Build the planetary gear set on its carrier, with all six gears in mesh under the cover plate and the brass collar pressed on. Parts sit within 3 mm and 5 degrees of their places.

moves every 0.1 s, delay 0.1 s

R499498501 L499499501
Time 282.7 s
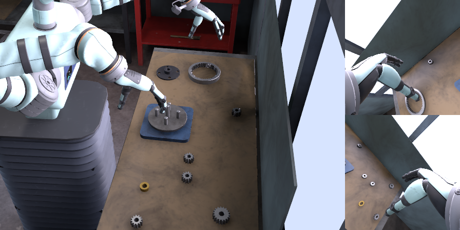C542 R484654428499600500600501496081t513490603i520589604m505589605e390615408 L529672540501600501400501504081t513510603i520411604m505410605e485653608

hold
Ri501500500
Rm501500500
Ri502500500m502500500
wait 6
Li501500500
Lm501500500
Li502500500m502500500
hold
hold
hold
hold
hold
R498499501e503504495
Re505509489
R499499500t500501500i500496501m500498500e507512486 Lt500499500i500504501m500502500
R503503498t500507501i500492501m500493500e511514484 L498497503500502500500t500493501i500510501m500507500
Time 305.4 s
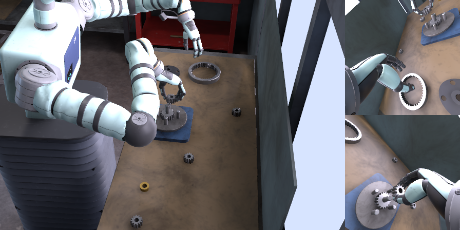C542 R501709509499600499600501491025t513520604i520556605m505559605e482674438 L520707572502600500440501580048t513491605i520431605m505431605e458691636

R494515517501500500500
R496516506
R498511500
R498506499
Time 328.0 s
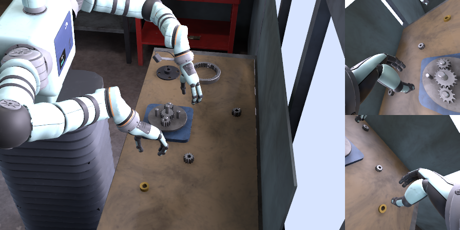C542 R486704435500600501599500489041t513512604i520566605m505566606e412631388 L516711501501600500441500581048t513491605i520431605m505431605e483677588

R492496452499502501500 L497513452
R492497452 L497514452
R492498452500501500500 L498514453
R491500453e474504503 L497515456
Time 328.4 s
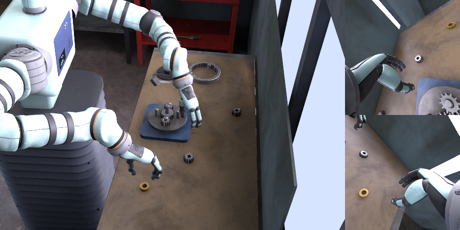C542 R483703413499600501599501487041t513512604i520566605m505566606e395631389 L515718479501600500441500581048t513491605i520431605m505431605e482679566

R492502460499501500500e483504502 L497515464
R493504470 L498513474
R495506482499501500500 L499511485
R497506491 L499509493
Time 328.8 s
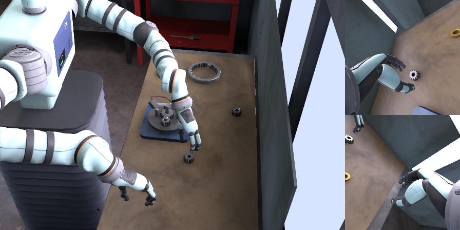C542 R479706396499600501599501486041t513512604i520566605m505566606e389632390 L514724464501600500441500581048t513491605i520431605m505431605e478680553

R498503497 L500505498
L500502500
L499500500
hold
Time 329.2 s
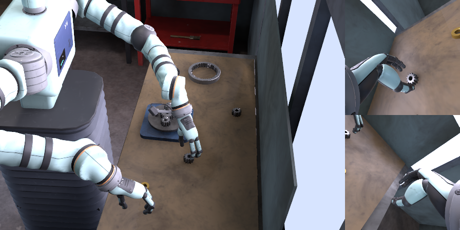C542 R479707395499600500599501485041t513512604i520566605m505566606e389632390 L514727462501600500441501581048t513491605i520431605m505431605e477681551

hold
hold
hold
R500498502
R500498503 L499498502
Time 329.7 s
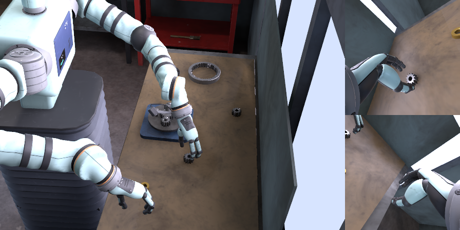C542 R479707395499600500599501485041t513512604i520566605m505566606e390632389 L514727462501600500441501581048t513491605i520431605m505431605e477681551

R500498503
hold
R499498502
hold
hold
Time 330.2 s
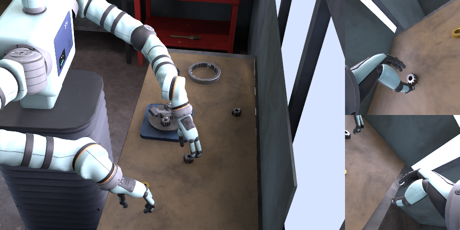C542 R479707396499600500599501485041t513512604i520566605m505566606e390632389 L514727462501600500441501581048t513491605i520431605m505431605e477681551

L500502502
L502509502500501500500
L502513501
L500513501e499497496
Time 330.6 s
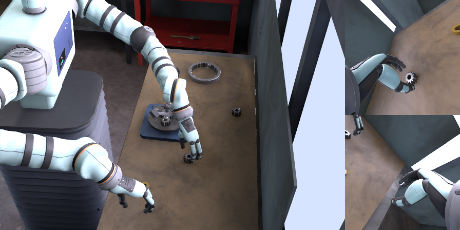C542 R479707396499600500599501485041t513512604i520566605m505566606e390632389 L515731462501600500441501581048t513491605i520431605m505431605e476682550

L499509501e501495497
L499505501
L499502501
hold
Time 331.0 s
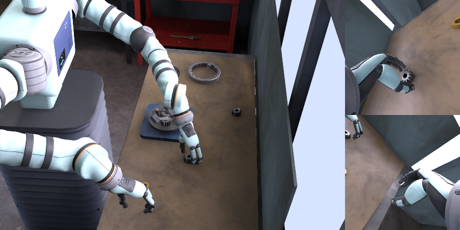C542 R479707396499600500599501485041t513512604i520566605m505566606e390632389 L515735462501600500441501581048t513491605i520431605m505431605e476681550

hold
Lt500497500i500503500m500503500
Lt500495500i500505500m500505500
Li500505500m500505500
Lt500496500i500505500m500505500
Lt500496500i500505500m500505500
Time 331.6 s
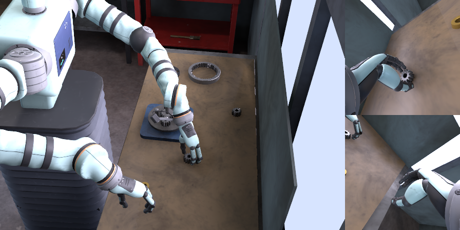C542 R479707396499600500599501485041t513512604i520566605m505566606e390632389 L515735462501600500441501581038t513486605i520436605m505436605e476681550

Lt500496500i500505500m500505500
Lt500496500i500505500m500505500
Lt500495500i500505500m500505500
Lt499500500i500501500m500505500
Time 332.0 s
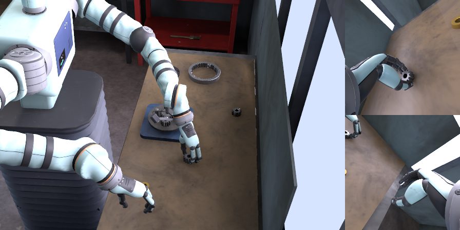C542 R479707396499600500599501485041t513512604i520566605m505566606e390632389 L515735462501600500441501581029t513483605i520441606m505441606e476681550

Lt500497499i500502499m500501499
Lt501491498i499504499m500503498
Lt501486497i499506499m500504498
Lt501489498i499505499m500503499
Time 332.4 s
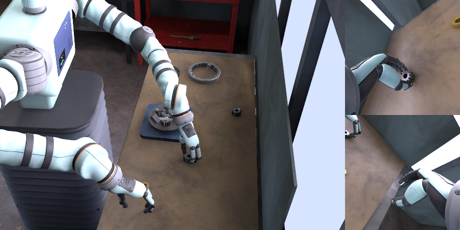C542 R479707396499600500599501485041t513512604i520566605m505566606e390632389 L515735462501600500441501581027t513481604i520441605m505443605e476681550

Li500506499m500504499
hold
hold
L498493502500502500500
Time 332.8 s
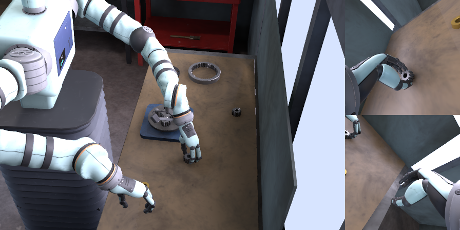C542 R479707396499600500599501485041t513512604i520566605m505566606e390632389 L515735462501600500441501581026t513481604i521441606m505444605e476681550

L497486503500505500500
L495479508500508500500
L492475514500511500500
L488474520500514500500t501489498i498508498
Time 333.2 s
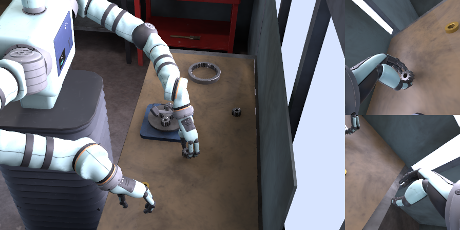C542 R479707396499600500599501485041t513512604i520566605m505566606e390632389 L513727465502600500451501587026t513481604i521442606m505444605e479679556

L485473524500517500500t502487497m500504499
L483474527500518500500
L483475528500517501500
L482476528500517501500i499509498
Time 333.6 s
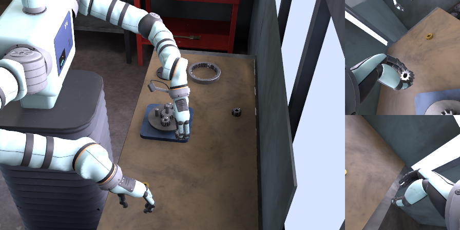C542 R479707396499600500599501485041t513512604i520566605m505566606e390632389 L507716476502600499475502597025t513480604i520442606m505444605e483677570

L481478530501518501500
L480479532501518501500
L479481533500517501500
L479485533500517501500
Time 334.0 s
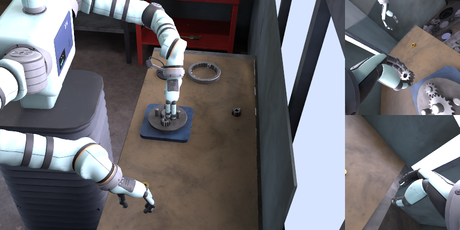C542 R479707396499600500599501485041t513512604i520566605m505566606e390632389 L499708490502600498501502600025t513480604i521442606m505444605e485674583

L480491533501518501500
L480500532501518501500
L481508530501517501500
L487515522501514501500
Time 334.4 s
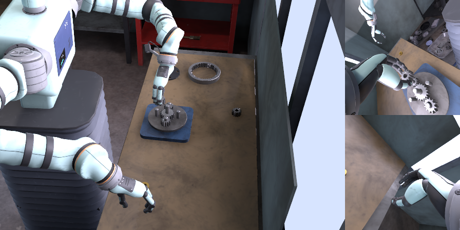C542 R479707396499600500599501485041t513512604i520566605m505566606e390632389 L491708504502600499527501596025t513480604i521442606m505444605e482675594

L492518512500511501500
L496516505500507501500
L498511502
L499506502501501500500
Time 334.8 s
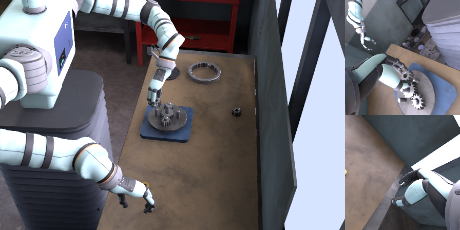C542 R479707396499600500599501485041t513512604i520566605m505566606e390632389 L489715506501600498537501593025t513480604i521442606m505444605e481680596

L499502502
L499500502
hold
hold
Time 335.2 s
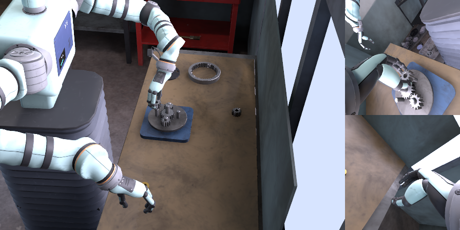C542 R479707396499600500599501485041t513512604i520566605m505566606e390632389 L489716507501600499538500593025t513480604i521442606m505444605e480681596

hold
hold
hold
L498498500
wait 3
L500500501
L501501500499499500500
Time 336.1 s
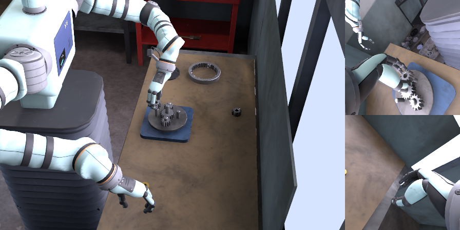C542 R479707396499600500599501485041t513512604i520566605m505566606e390632389 L489716507501600499538500593025t513480604i521442606m505444605e480681595

L500502500
L499502501
L499502501
L499503501
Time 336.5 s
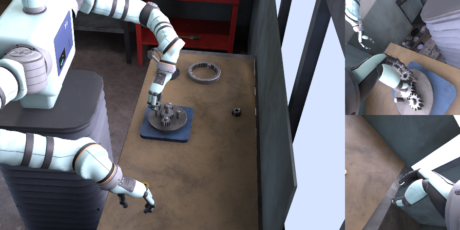C542 R479707396499600500599501485041t513512604i520566605m505566606e390632389 L489718506501600498537501593025t513480604i521442606m505444605e480682595

L499503501
L499503501
hold
hold
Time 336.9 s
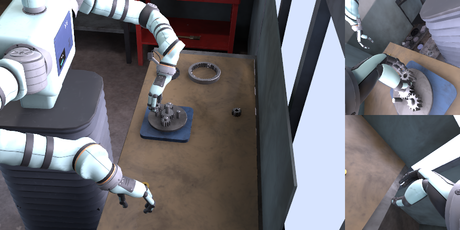C542 R479707396499600500599501485041t513512604i520566605m505566606e390632389 L489720506501600498537501593025t513480604i521442606m505444605e479683595

L499499502
hold
hold
hold
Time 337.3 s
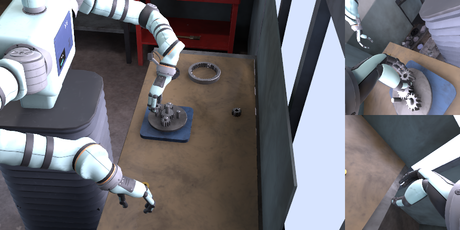C542 R479707396499600500599501485041t513512604i520566605m505566606e390632389 L489720506501600498537501593025t513480604i521442606m505444605e479683596

L499500501
L499501501
L499503501
L499505500
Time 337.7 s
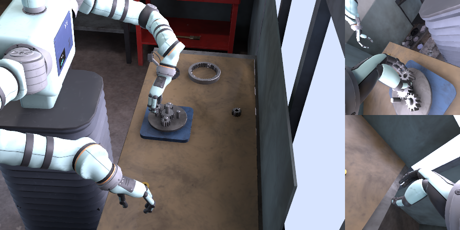C542 R479707396499600500599501485041t513512604i520566605m505566606e390632389 L489721506501600498537501593025t513480604i521442606m505444605e479684595

L499506500
L498507500
L498508500
L499506501
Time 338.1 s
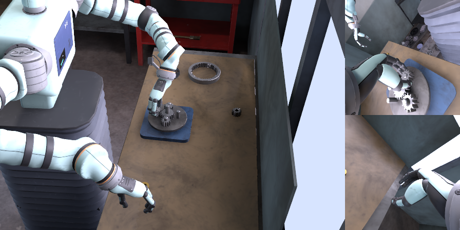C542 R479707396499600500599501485041t513512604i520566605m505566606e390632389 L489725506501600499537501593025t513481604i520442606m505444605e478686595

L499504501
L499502501t501490498i498507498m500502499
Lt500497500i499502500m500501500
Lt500501500i500499500m500499500
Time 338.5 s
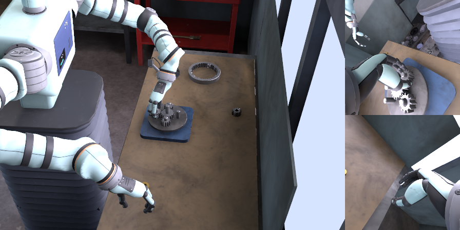C542 R479707396499600500599501485041t513512604i520566605m505566606e390632389 L489726506501600498537501593027t513482605i520441606m505444605e478687595

Lt500501500i501499500m500498500
Lt500501500i500498500m500497500
Lt500502500i500497500m500497500
Lt500505500i500494500m500493501
Lt500506500m500493501
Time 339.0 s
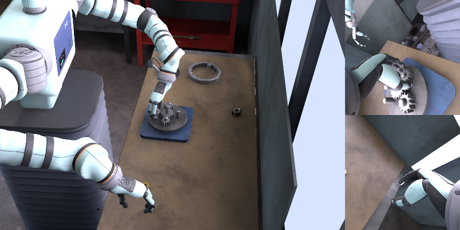C542 R479707396499600500599501485041t513512604i520566605m505566606e390632389 L489727506501600498537501593032t513484605i520439606m505441605e478687595

Lt500503500
Lm500497500
hold
hold
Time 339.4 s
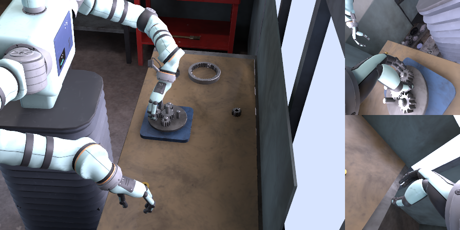C542 R479707396499600500599501485041t513512604i520566605m505566606e390632389 L489727506501600498537501593041t513488605i521434606m505434606e478687595

hold
L499491501
L499482502500498500500t500502500i499498500m500498500
L501477502500494500500t500503500i499496500m500497500
L505475502500489500500
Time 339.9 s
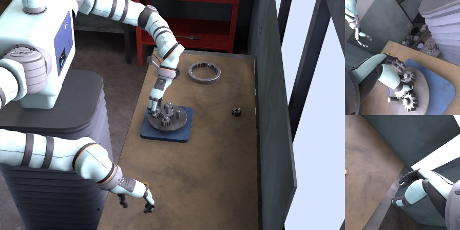C542 R479707396499600500599501485041t513512604i520566605m505566606e390632389 L490721506501600499533501594044t513489605i520432606m505432606e479683596

L514475503500485500500
L522477505500484500500
L528481505500483500500
L531487506500482500500
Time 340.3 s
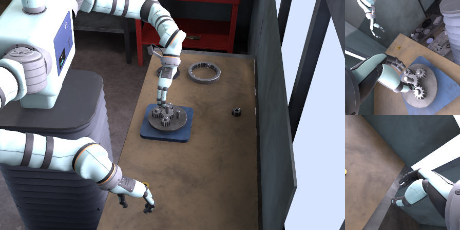C542 R479707396499600500599501485041t513512604i520566605m505566606e390632389 L499711508501600499509501600047t513490605i520430606m505431605e481676598

L533492507500482500500
L534496507500483500500
L533498507500483499500
L532499507500482499500
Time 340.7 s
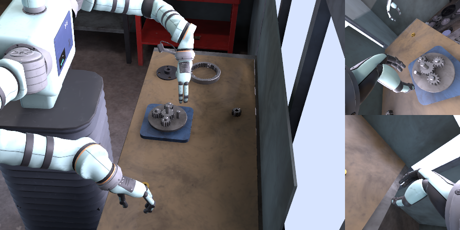C542 R479707396499600500599501485041t513512604i520566605m505566606e390632389 L514710510500600500482500598047t513490605i520430606m505431605e482673598

L532502507500482499500
L533504507500483499500
L533505506500483499500
L533506506500482499500
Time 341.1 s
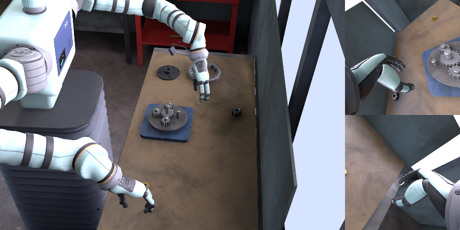C542 R479707396499600500599501485041t513512604i520566605m505566606e390632389 L529711513500600500457500590047t513490605i520430606m505431605e483673596

L532508506500482499500
L532509507500483498500
L531510506500483498500
L530511506500482499500
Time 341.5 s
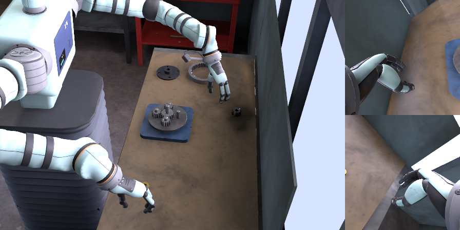C542 R479707396499600500599501485041t513512604i520566605m505566606e390632389 L544716515501600500434500575047t513490605i520430606m505431605e484673590

L530512505500482499500
L528514505500483499500
L522514504500486499500
L516513504501489499500
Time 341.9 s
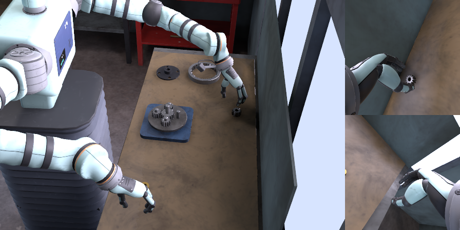C542 R479707396499600500599501485041t513512604i520566605m505566606e390632389 L556722516500600500418500557047t513490605i520430606m505431605e485674581

L510511503501493499500
L505509502500496499500
L501506501
L500502501
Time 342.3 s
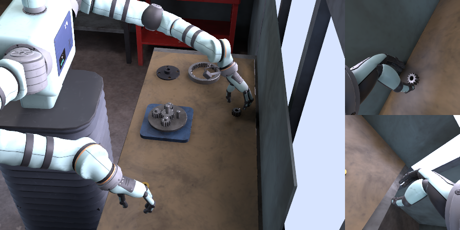C542 R479707396499600500599501485041t513512604i520566605m505566606e390632389 L559727517501600500414500550047t513490605i520430606m505431605e485675577

L499500501
L499499501
L499499501
hold
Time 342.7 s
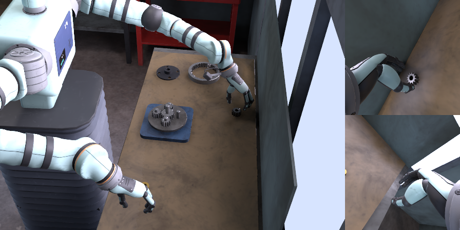C542 R479707396499600500599501485041t513512604i520566605m505566606e390632389 L560727517501600500414501550047t513490605i520430606m505431605e485675577

hold
L498504501
L498510501
L499513501
L499512501500499499500
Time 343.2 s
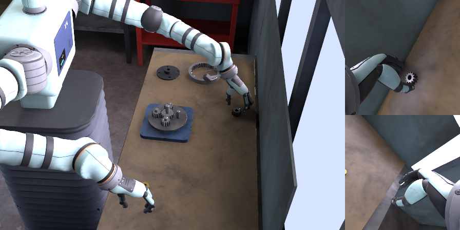C542 R479707396499600500599501485041t513512604i520566605m505566606e390632389 L560730517501600500414500551047t513490605i520430606m505431605e484677575

L499508502
L499505502500500500500
hold
hold
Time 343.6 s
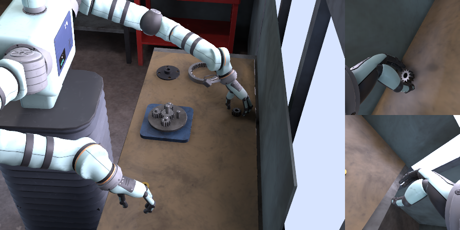C542 R479707396499600500599501485041t513512604i520566605m505566606e390632389 L560735517501600501413501550047t513490605i520430606m505431605e483678574

hold
Lt500494500i500504500m500505500
hold
Li500504500m500505500
Lt500496500i500505500m500505500
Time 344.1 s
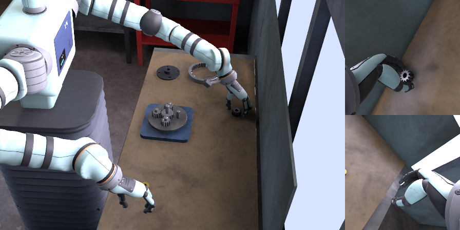C542 R479707396499600500599501485041t513512604i520566605m505566606e390632389 L560734517501600501413501550039t513486605i520434606m505435605e483678574

Lt500496500i500506500m500505500
Lt500496500i500506500m500505500
Lt500496500i500506500m500506500
Lt500499500i500506500m500501500
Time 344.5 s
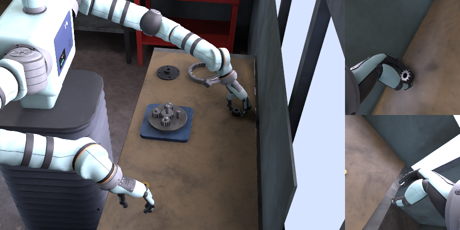C542 R479707396499600500599501485041t513512604i520566605m505566606e390632389 L560734517501600501413501550030t513482605i520440606m505440606e483678574

Lt500497499i500502499m500502499
Lt500491498i500504499m500503498
Lt501486497i499505498m500505498
Lt501490498i499504499m500504499
